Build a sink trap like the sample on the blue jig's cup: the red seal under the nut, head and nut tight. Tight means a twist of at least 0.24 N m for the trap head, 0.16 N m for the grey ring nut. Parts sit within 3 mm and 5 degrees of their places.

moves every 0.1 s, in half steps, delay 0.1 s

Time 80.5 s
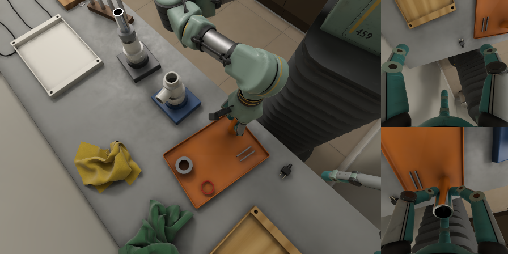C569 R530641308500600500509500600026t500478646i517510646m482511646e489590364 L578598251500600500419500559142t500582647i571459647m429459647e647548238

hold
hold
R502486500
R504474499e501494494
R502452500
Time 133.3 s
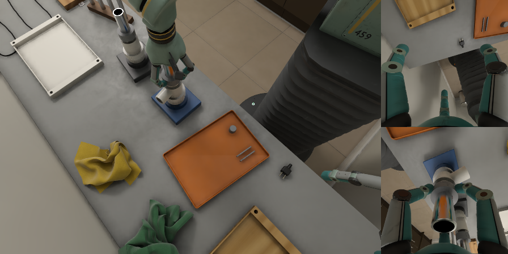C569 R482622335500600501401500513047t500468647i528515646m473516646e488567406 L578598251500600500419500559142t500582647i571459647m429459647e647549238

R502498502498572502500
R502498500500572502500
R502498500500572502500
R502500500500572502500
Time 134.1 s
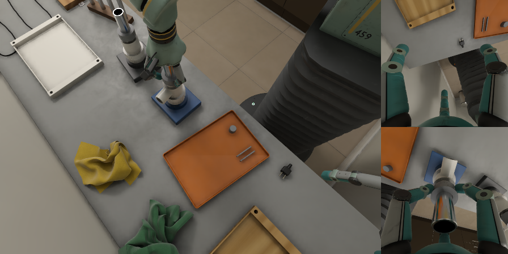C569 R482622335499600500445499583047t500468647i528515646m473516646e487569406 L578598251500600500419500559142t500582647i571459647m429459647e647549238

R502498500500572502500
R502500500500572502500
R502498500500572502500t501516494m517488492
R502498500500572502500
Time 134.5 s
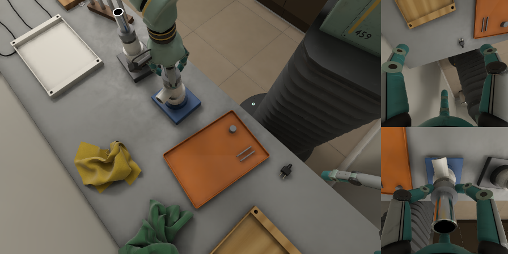C569 R481622335499600501483499598047t500468647i528515646m473516646e487570405 L578598251500600500419500559142t500582647i571459647m429459647e647549238

R502498500500572502500
R502500502498570500500
R502498502498570500500
R502498502498572500500
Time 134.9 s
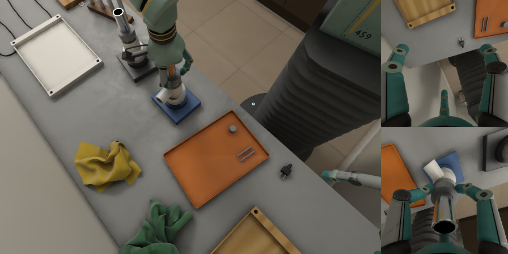C569 R481622335499600501518499598047t500468646i527516646m472516646e487571405 L578598251500600500419500559142t500582647i571459647m429459647e647549238

R502498500500572502500
R502500500500572502500
R502500500500572500500
R502498500500572500500
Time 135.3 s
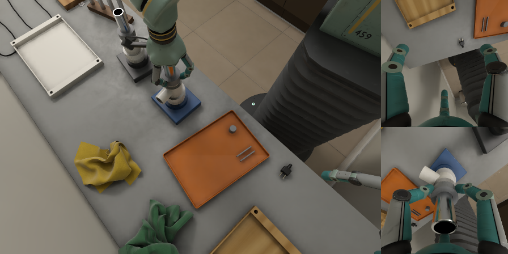C569 R481622335499600501559500581047t500468646i527516646m472515646e487572405 L578598251500600500419500559142t500582647i571459647m429459647e647549238

R502498502500572500500
R502498500500570500500
R502500502500570500500
R502500500498572502500
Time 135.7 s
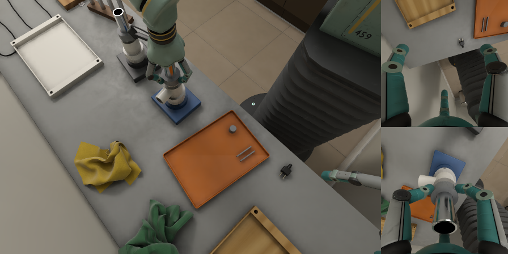C569 R481622336500600501586500551047t500468646i527516646m472516646e487574405 L578598251500600500419500559142t500582647i571459647m429459647e647549238

R502498502498572502500
R502498502500572502500
R502498500500572500500
R502500500500572500500
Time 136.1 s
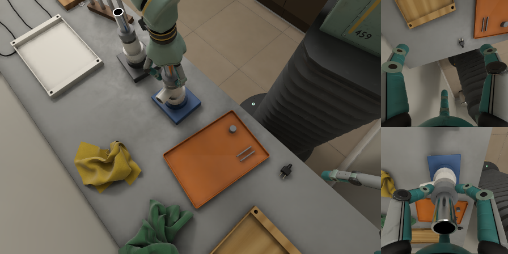C569 R481622336499600500599501513047t500468646i527516646m472516646e487575405 L578598251500600500419500559142t500582647i571459647m429459647e647549238

R502500500498572500500t501515495i481487492m517489493
R502498502498570500500
R502498502500570500500
R502498500500572500500
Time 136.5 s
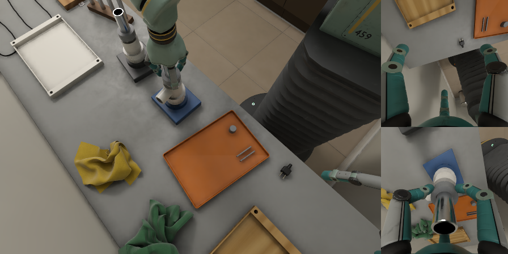C569 R481622336499600500596501472047t500468646i528516646m473516646e487576405 L578598251500600500419500559142t500582647i571459647m429459647e647549238

R502500500500572500500
R502500502498572502500
R502498502498570502500
R502498502500570502500
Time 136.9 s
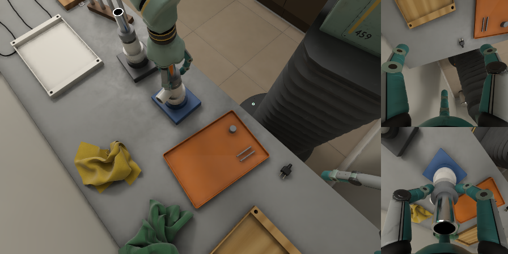C569 R481622336499600500580501441047t500468646i528515646m473516646e487578404 L578598251500600500419500559142t500582647i571459647m429459647e647549238

R502498500500572500500
R502500500500572500500
R502500502498572500500
R502498502498572500500
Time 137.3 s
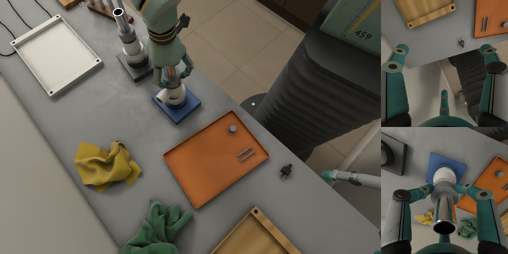C569 R481622336499600501551501414047t500468646i528515646m473516646e487579404 L578598251500600500419500559142t500582647i571459647m429459647e647549238

R502498502498572502500
R502498500500572502500
R502500500500570500500
R502500502500570500500
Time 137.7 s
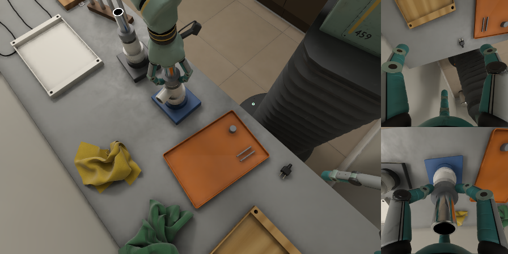C569 R482622336499600500507500400047t500468646i528515646m473516646e487581404 L578598251500600500419500559142t500582647i571459647m429459647e647549238

R502498502498570500500
R502498502498572502500
R502498502500560502500
R502498502500538500500
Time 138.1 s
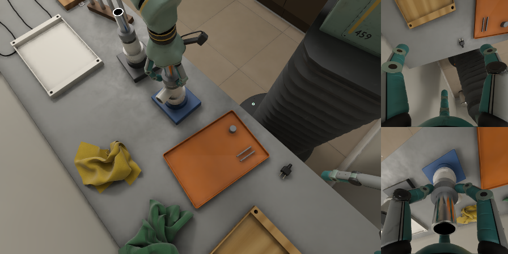C569 R482622336499600500473500404047t500468646i528515646m473516646e487582403 L578598251500600500419500559142t500582647i571459647m429459647e647549238

hold
hold
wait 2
R502498502500500502500t500508498i490494497m508494497
Rt500501500i499500500m501500500
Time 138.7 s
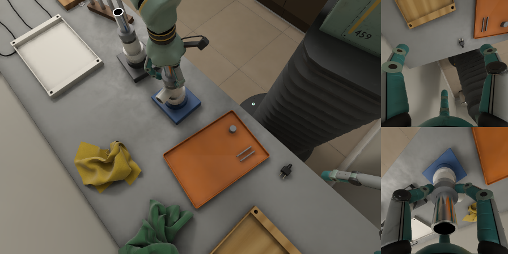C569 R482622336500600500457500410047t500468646i528515646m473516646e487583403 L578598251500600500419500559142t500582647i571459647m429459647e647549238

Rt500499500i501501500m499501500
Rt500497500i502501500m498501500
Rt500496500i503501500m497501500
Rt500492500i507504500m493503500
Rt500494500
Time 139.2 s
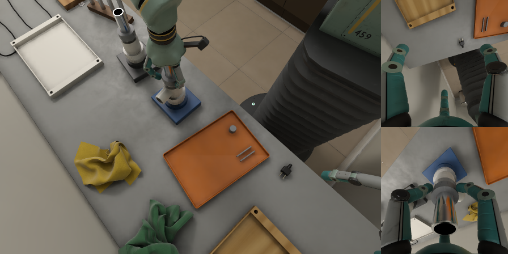C569 R482623336499600500457500410054t500464647i531517647m470517646e487583403 L578598251500600500419500559142t500582647i571459647m429459647e647549238

Ri504503500
Rm498502501
Rt500499500
R502498500500492500500
R502498500500476500500
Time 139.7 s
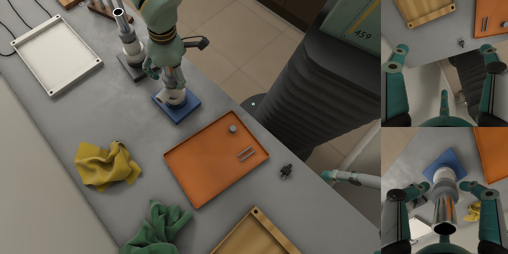C569 R482623336499600500457500410067t500459647i536521647m464521647e487583403 L578598251500600500419500559142t500582647i571459647m429459647e647549238

R502498500500446500500
R504496501500412500500
R504496501502384500500
R504496501502370500500
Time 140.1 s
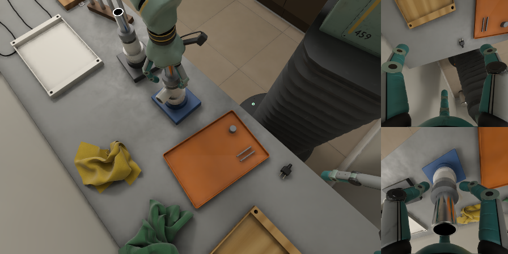C569 R481623336499600500481500402068t500458647i536521647m464521647e487582403 L578598251500600500419500559142t500582647i571459647m429459647e647549238

R504496501502364500500
R504496501502362500500
R504496499502360500500
R504496499500360500500
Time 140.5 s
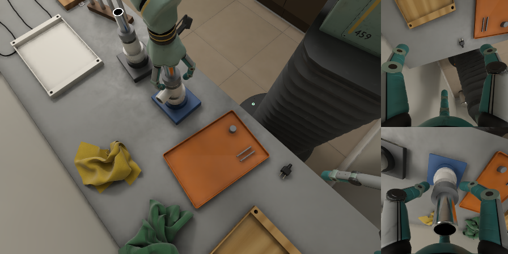C569 R481623336499600500544501410068t500458647i536521647m464521647e487579404 L578598251500600500419500559142t500582647i571459647m429459647e647549238

R502496500502360500500
R502496502502360500500
R504496501502362500500
R504498501502362500500
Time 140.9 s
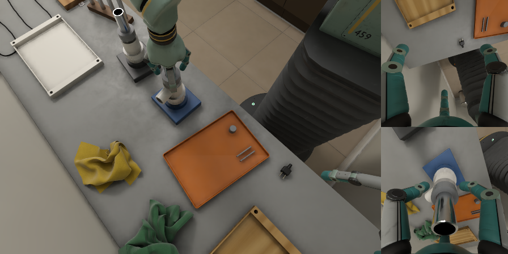C569 R481623336499600501597501477068t500458647i536521647m464521647e487577404 L578598251500600500419500559142t500582647i571459647m429459647e647549238

R504498501502362498500
R502498500502360500500
R502498500500360500500
R502498502500360500500
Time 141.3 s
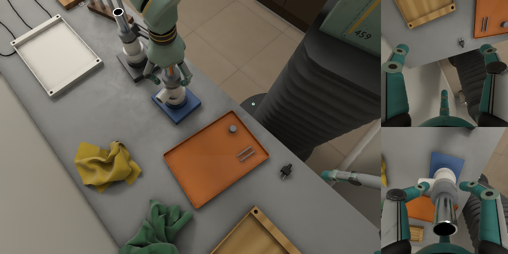C569 R481623336499600501590500544068t500458647i536521647m464521647e487575405 L578598251500600500419500559142t500582647i571459647m429459647e647549238

R502496502500362500500
R504496501502362500500
R504496499502360500500
R504496499502360500500
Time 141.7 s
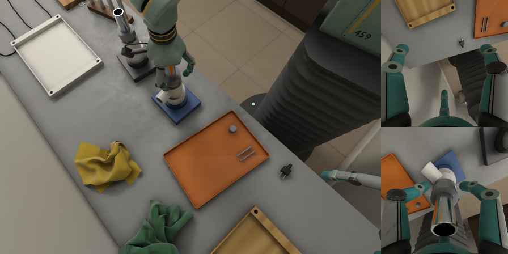C569 R481623335499600500532500595068t500458647i536521647m464521647e487573405 L578598251500600500419500559142t500582647i571459647m429459647e647549238

R502496500502360500500
R502496500502362500500
R502498502502362500500
R504496501502362500500
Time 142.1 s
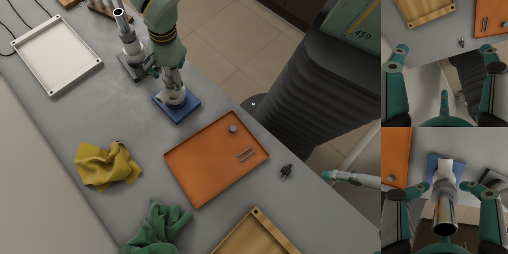C569 R481623335499600501447499585068t500458647i536521647m464521647e487571405 L578598251500600500419500559142t500582647i571459647m429459647e647549238

R504496501502360498500
R502496502502360500500e501482496
R502498500502360500500
R502496500500360500500
